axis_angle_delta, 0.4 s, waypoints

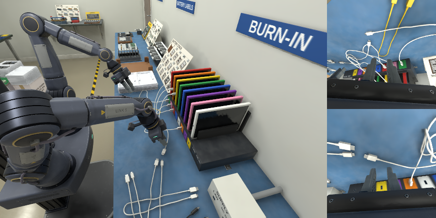R 547 -164 58, 40 -5 -92, 11 99 0, 24. L 439 175 135, 47 -32 -82, 56 83 -1, 23. Base. Camera 432 -585 607, 20 74 -64, 97 -24 1

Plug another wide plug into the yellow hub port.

right position: -0.2 -0.7 -0.1; rotation: 0.07 0.19 -0.98 26.6
left position: 0.7 -3.5 0.2; rotation: -0.42 0.23 0.88 4.8
